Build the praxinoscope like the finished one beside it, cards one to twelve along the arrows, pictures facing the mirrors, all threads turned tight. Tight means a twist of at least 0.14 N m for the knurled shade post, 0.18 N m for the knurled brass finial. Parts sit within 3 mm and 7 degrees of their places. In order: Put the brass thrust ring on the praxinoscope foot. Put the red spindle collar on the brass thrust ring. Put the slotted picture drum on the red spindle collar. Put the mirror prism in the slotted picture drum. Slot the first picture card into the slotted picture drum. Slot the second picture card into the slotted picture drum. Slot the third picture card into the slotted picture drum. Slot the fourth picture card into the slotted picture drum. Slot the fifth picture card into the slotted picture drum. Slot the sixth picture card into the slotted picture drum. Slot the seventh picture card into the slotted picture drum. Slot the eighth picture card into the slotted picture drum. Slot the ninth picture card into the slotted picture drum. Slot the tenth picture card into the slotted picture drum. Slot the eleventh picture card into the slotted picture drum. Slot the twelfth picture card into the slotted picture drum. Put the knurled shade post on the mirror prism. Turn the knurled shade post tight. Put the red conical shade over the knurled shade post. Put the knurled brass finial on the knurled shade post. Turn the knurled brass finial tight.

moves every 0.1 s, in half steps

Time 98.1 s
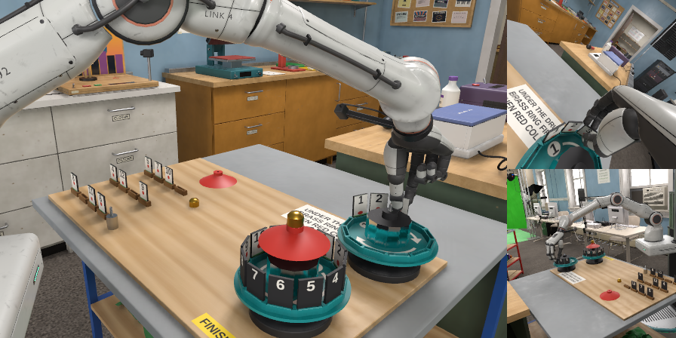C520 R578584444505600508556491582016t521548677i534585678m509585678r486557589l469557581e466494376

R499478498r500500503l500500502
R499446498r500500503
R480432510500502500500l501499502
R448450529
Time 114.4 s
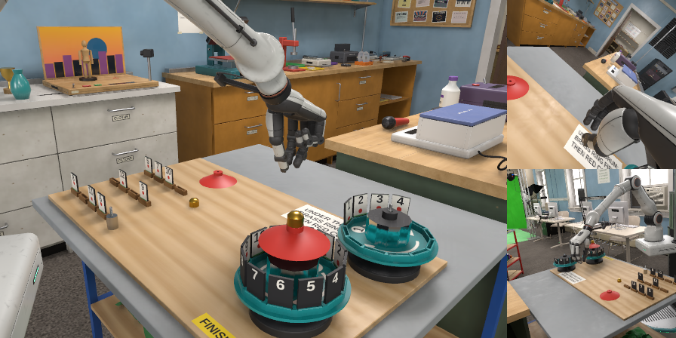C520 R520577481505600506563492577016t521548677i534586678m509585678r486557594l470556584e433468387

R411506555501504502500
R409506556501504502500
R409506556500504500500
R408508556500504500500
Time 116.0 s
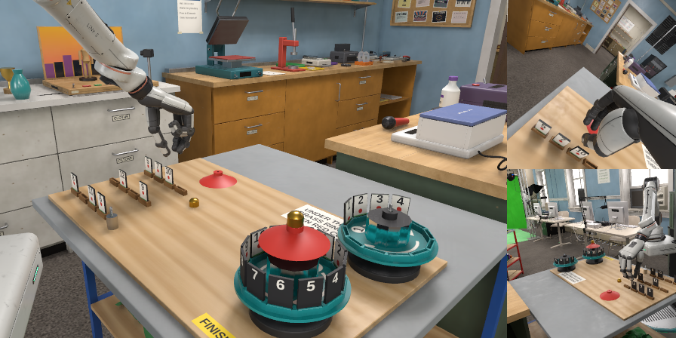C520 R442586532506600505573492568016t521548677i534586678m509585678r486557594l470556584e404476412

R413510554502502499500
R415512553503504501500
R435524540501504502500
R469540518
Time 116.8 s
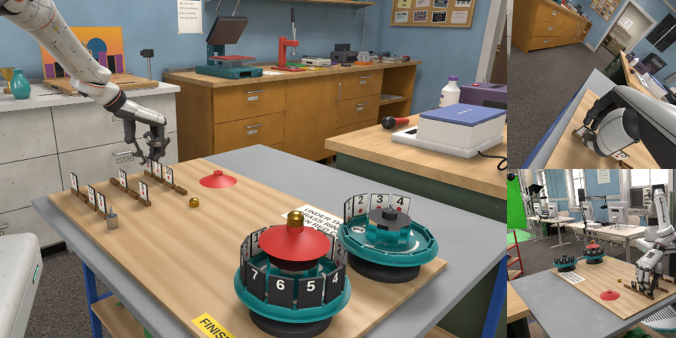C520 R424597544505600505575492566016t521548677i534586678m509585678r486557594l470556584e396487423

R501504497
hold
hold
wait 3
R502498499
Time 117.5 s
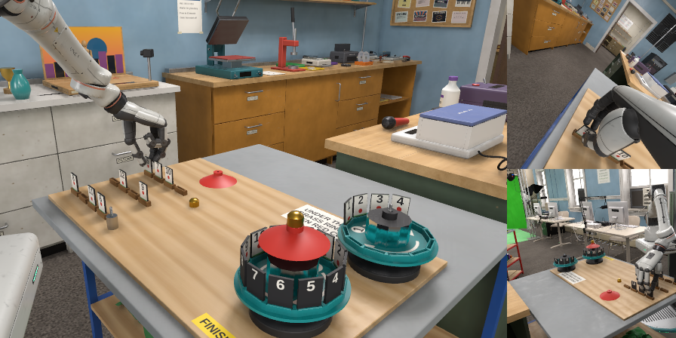C520 R424598544505600505575492566016t521548677i534586678m509585678r486557594l470556584e396487423

hold
R501498497
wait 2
Rt500503500i500496500m500497500
Rt500506500i500494500m500495500
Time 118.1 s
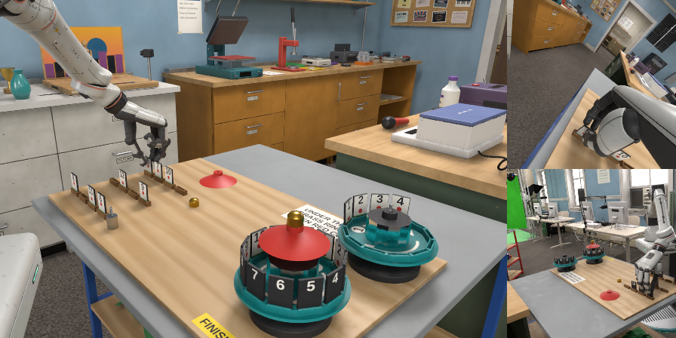C520 R424598544505600505575492566014t521549677i534585678m509584678r486557594l470556584e396487423

Ri500494500m500495500
Rt500505500i500494500m500495500
Rt500505500i500494500m500495500
Rt500505500i499494500m500494500
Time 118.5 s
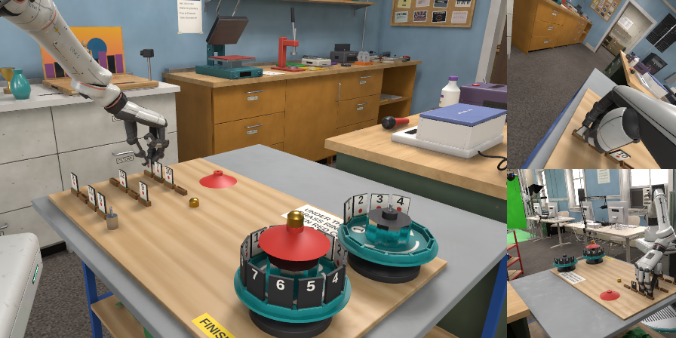C520 R424598544505600505575492566002t521555677i534577679m509578678r486557594l470556584e396487423

Rt501503499i499498499m500499499
Rt501507497i499497498m500498498r500500497l500500498
Rt501512495i499496497m500497497r500500496l501500496
Rt501510496r500500496l501501496
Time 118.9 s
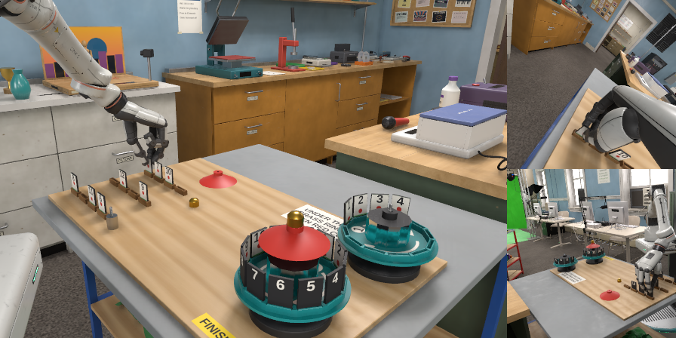C520 R424598544505600505575492566000t521556676i534577678m509577678r486557591l470556582e396487423

R501494497t501510497i499494498m499495498r500500496l501501496
R501476497r500500496l501501496
R499456498r500501496
R501432497r500501496l500501497
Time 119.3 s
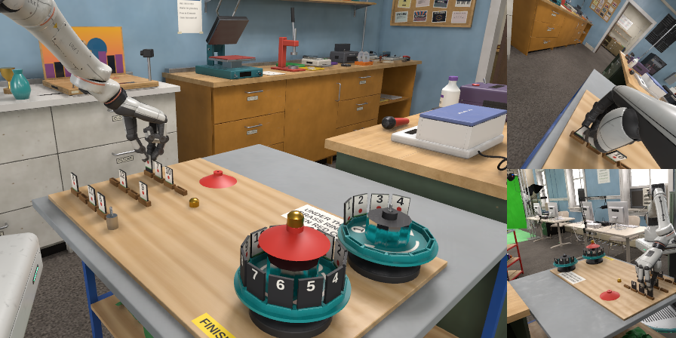C520 R424593544505600506575492566000t521556676i534576678m509577678r486557586l470557577e396485422

R508422494500502500500r500501496l500501497
R533426476
R561444457500504500500r499501497l500501497
R582466445
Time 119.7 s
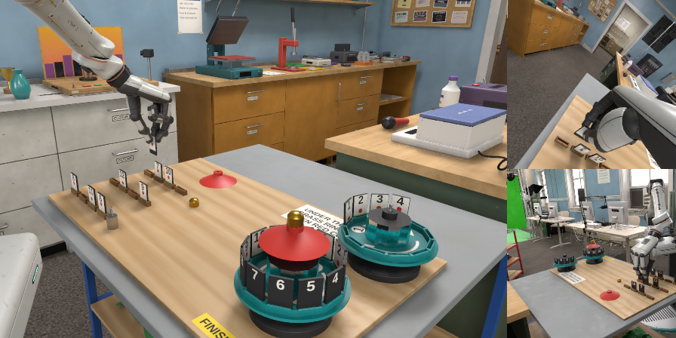C520 R431578539506600506576492565000t521556676i534576678m509577678r486558582l470558574e399477415

R588480439498504501500
R589488436498504501500r500502499l500501499
R590486438500504500500
R588486439499506498500
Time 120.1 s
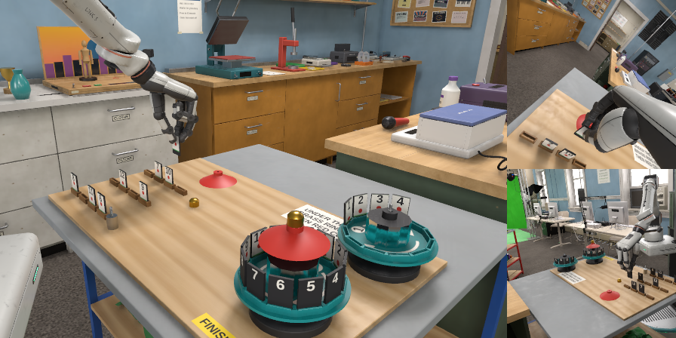C520 R451575526505600506577492563000t521556676i534576678m509577678r486560580l469560572e406470405

R588486439r499502499
R589488436498504501500
R589486436500504500500
R590486438499506498500
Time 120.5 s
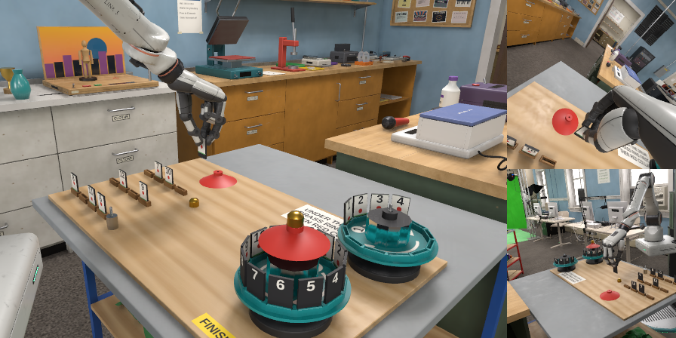C520 R471573513505600505579492560000t521556676i534576678m509577678r485561579l469560572e411466398

R588486439
R588486439499504498500
R587486437500506500500
R590486438
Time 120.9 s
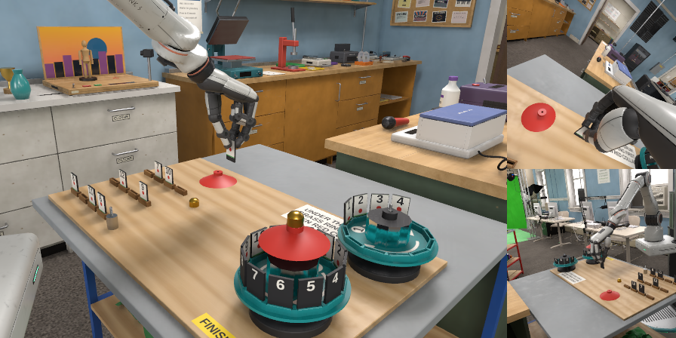C520 R490570499505600505582493557000t521556676i534576678m509577678r485561579l469560572e417464392

R591484437499504498500
R589486436499506498500
R586486440
R590486438499504498500
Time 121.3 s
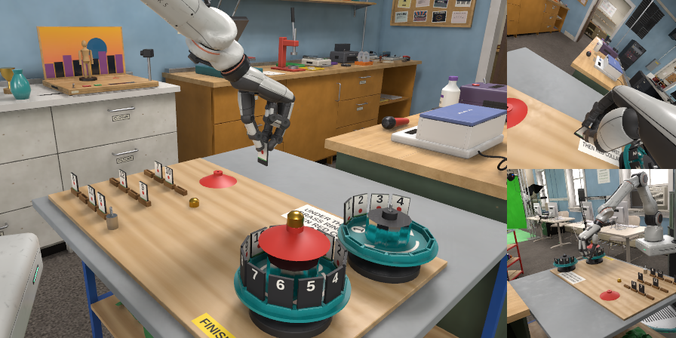C520 R511567486506600505583493555000t521556676i534576678m509577678r485561579l469560572e423464387

R591486435499506498500
R589484436
R589484436500504500500
R589486436500506500500
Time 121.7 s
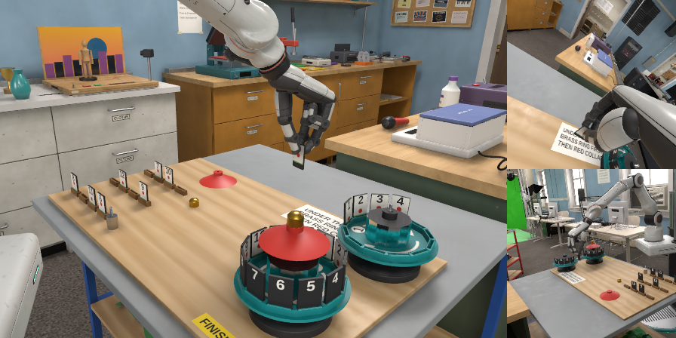C520 R531565473506600504585493553000t521556676i534576678m509577678r485561579l469560572e430465384

R587488437
R590484438501504497500
R589484436501504497500
R587486437499504498500
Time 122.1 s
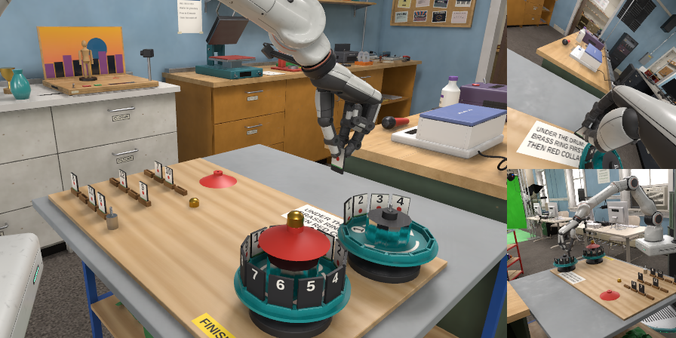C520 R550562459506600504586493550000t521556676i534576678m509577678r485561579l469560572e439469381

R591486435499506498500
R591486437501506497500
R591486435501504497500
R587492437499504498500
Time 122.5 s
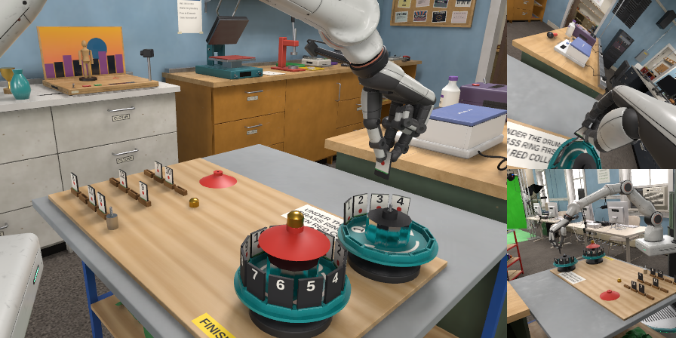C520 R570560446506600504588493547000t521556676i534576678m509577678r485561579l469560572e449476379

R584504441499506498500
R559540458
R535572473501504497500
R514580488
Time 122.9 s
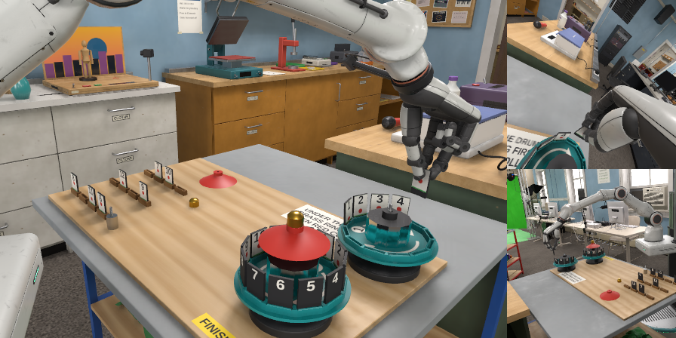C520 R585568436505600503589494545000t521556676i534576678m509577678r485561579l469560572e459485377

R501562497
R496540500
R496524500
R497514499
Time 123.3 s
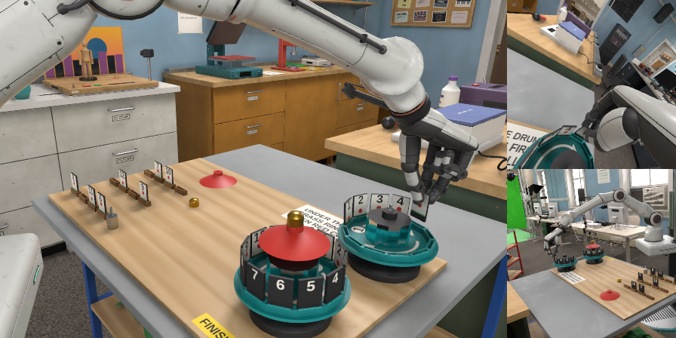C520 R585578436506600503589493544000t521556676i534576678m509577678r485561579l469560572e461488378

R499508498
R499502498
hold
R496498497
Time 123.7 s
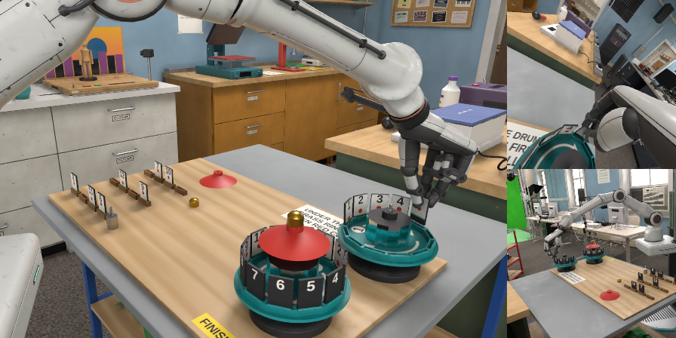C520 R585580436507600503589493544000t521556676i534576678m509577678r485561579l469560572e461488378

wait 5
R497498499
hold
R497498499
hold
hold
R496500497500504500500
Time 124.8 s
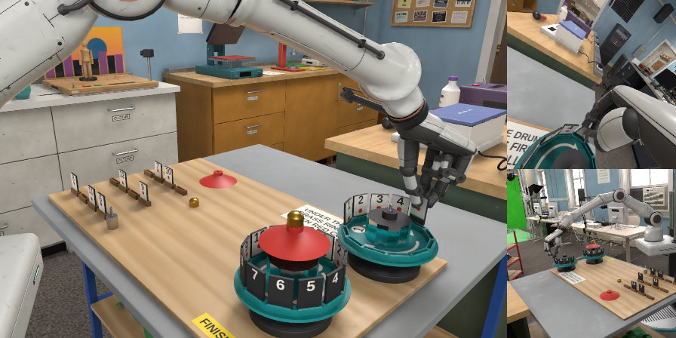C520 R585580436507600503589493544000t521556676i534576678m509577678r485561579l469560572e461488378

R495504498501506497500
R495512498
R496518500499498498500
R492514506500486500500
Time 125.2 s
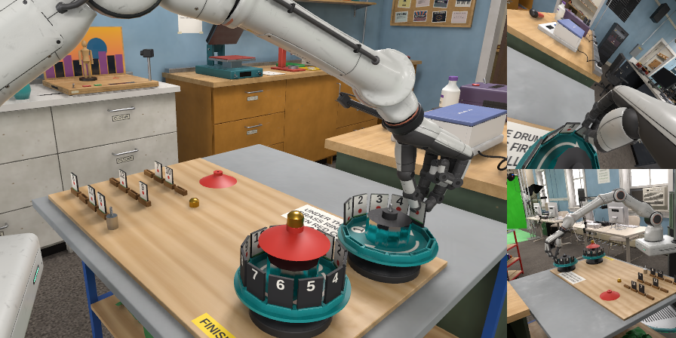C520 R584582436508600503590492542000t521556677i534576678m509577678r485561579l469560572e461487379

R489504514500472500500
R488496515500466500500
R486496516500466500500
R483496515503466501500
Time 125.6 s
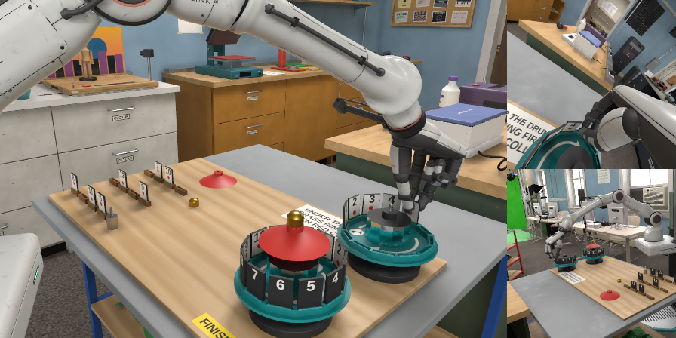C520 R582583440507600503578492562000t521556677i534576678m509577678r485561579l469560572e463489378

R481496516503466501500
R482498514503466501500
R481496512503466501500
R489496505503480501500
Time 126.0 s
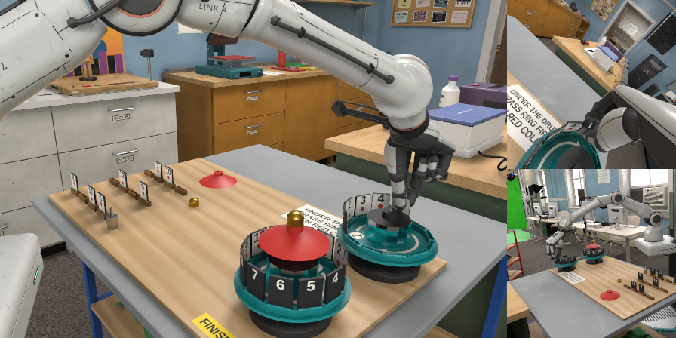C520 R578583443506600506560492580000t521556677i534576678m509577678r485561579l469560572e465492377

hold
R497498499
hold
Rt502508498i499496499m500496498
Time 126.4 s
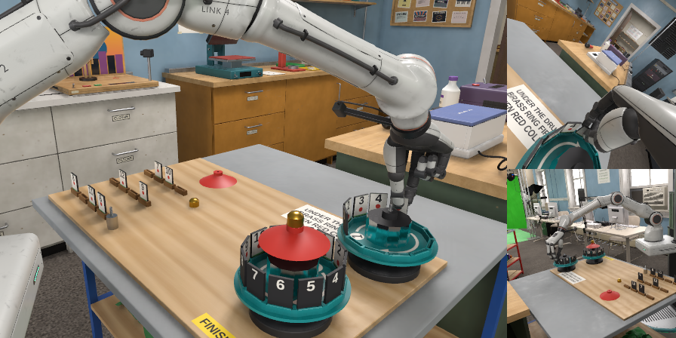C520 R578583444506600507558491581000t521556677i534576678m509577678r485561579l469560572e465493377

Rt501503499i499499499m500499499
Rt500499500i500501500m500501500
Rt500499500i500501500m500501500
Rt500498500i500502500m500502500
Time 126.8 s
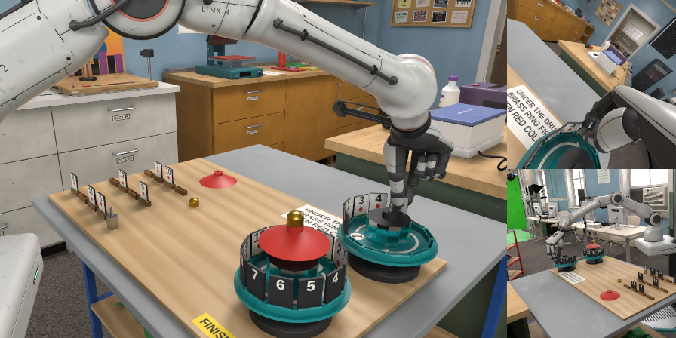C520 R578583444506600507558491581003t521554677i534577678m509578678r485561579l469560572e465493377

Rt500498500i500503500m500503500
Rt500495500i500507500m500506500r500499502l500499502
Rt500495500
Rm500504500r500497508l501498505
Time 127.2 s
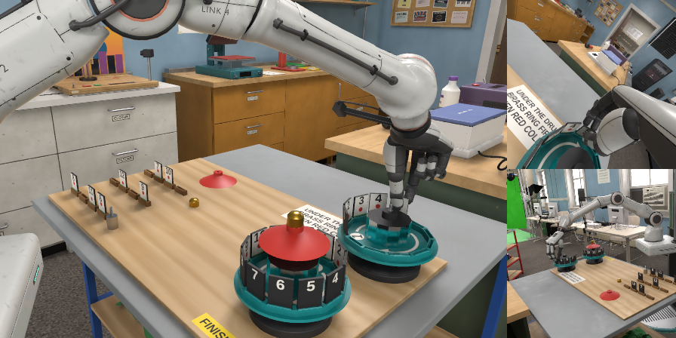C520 R578583444506600507558491581014t521549677i534584678m509584678r486560581l468559574e465493377

Rr500498505l502497508
Rr501496506l501498505
Rt501500500i499501500r501497505
R498492496l500500502
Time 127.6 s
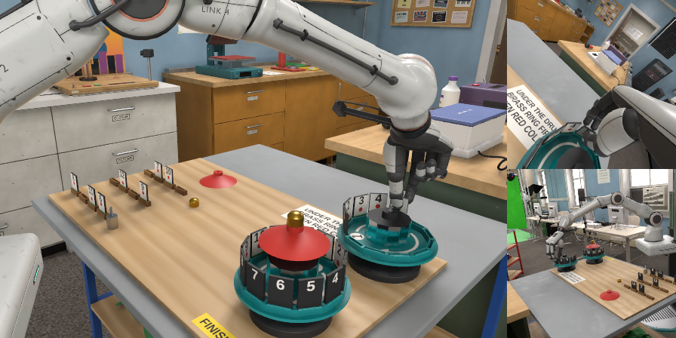C520 R578583444506600507558491581016t521548677i534585678m509585678r487555590l469556580e465493377

R498466496r500500503
R494438501l501500502
R471438522r499501502l501500502
R445458542498502501500
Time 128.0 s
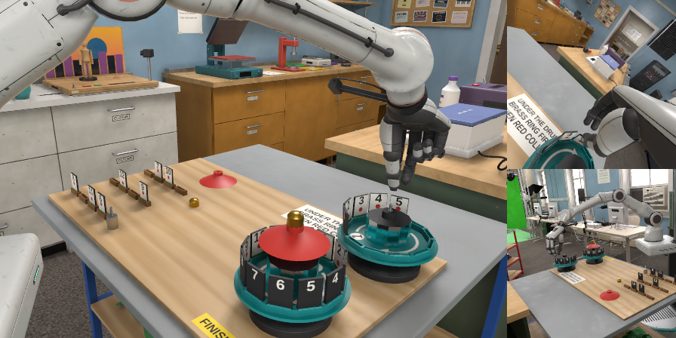C520 R573572447506600507558491581016t521548677i533585678m509585678r486556593l470556583e462488376

R427484555498504501500r500501502l500499502
R419500562500504500500r500501501
R415508566
R415508566500502500500
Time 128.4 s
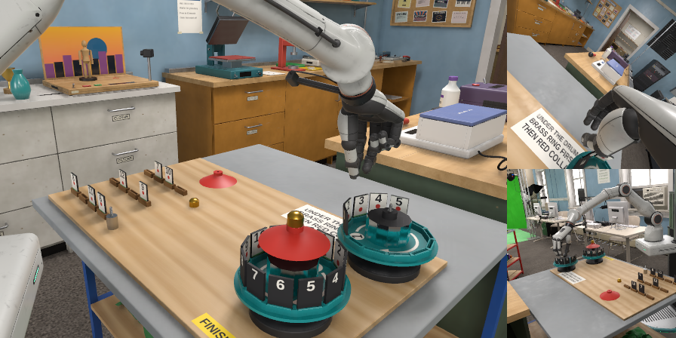C520 R556573461506600507560491579016t521548677i533585678m509585678r486557594l470555584e451478381

R417506561500504500500
R413508558499504503500
R411508555
R408506552500502500500
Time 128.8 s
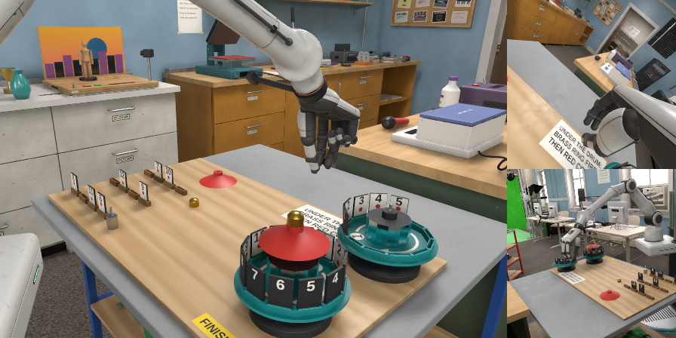C520 R537575474506600506563492578016t521548677i533585678m509585678r486557594l469555584e442473385

R405506542500504500500
R402506537
R398506530501502502500
R397504524501504502500
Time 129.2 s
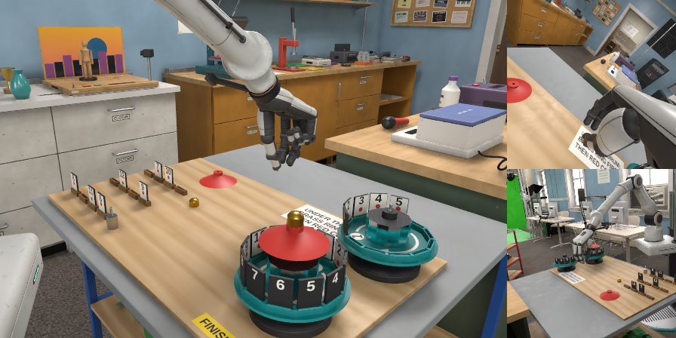C520 R516577482506600506565491576016t521548677i533585678m509585678r486557594l469555584e431467386

R397504515501504502500
R401504508501504502500
R408504500499504503500
R408504496499504503500
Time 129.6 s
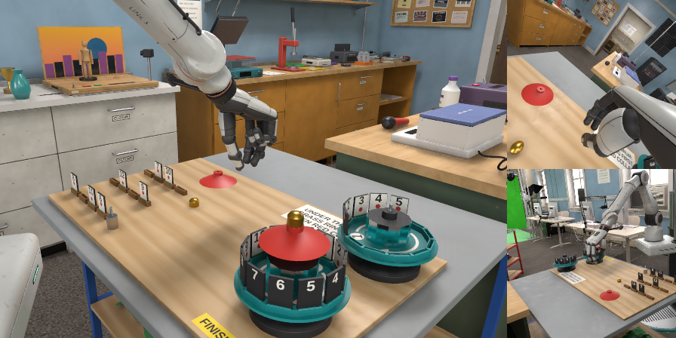C520 R495578484506600506567491574016t522548677i533585678m509585678r486557594l469555584e420461384

R409504493
R408504491498504501500
R407506489
R401506486499504503500
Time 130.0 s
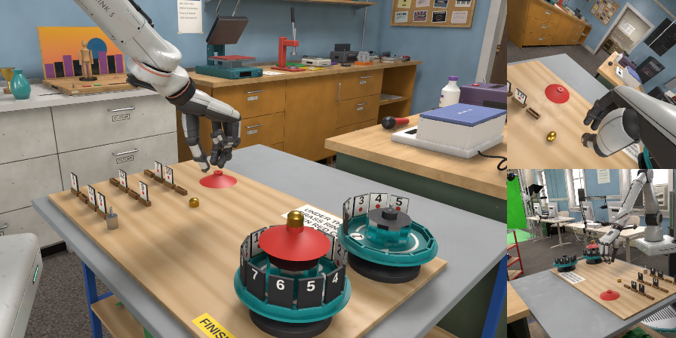C520 R474579482507600506569491572016t522548677i533585678m509585678r486557594l469555584e411457379

R398506485499504503500
R392508486499504503500
R392510486
R396508486498504501500
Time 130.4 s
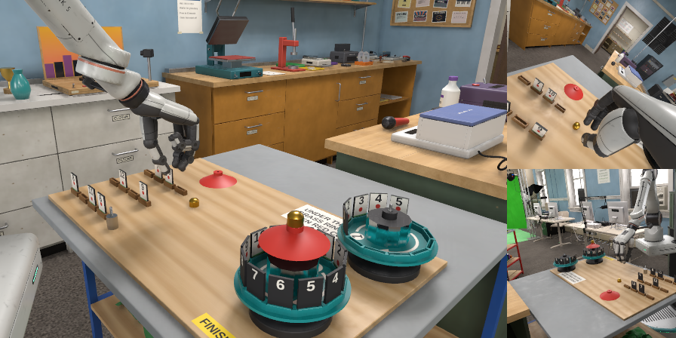C520 R451580479506600506571491570016t522548677i533585678m509585678r486557594l469555584e402454373

R395508484498504501500
R394508487499504503500
R396506486499504503500
R396508486499504503500
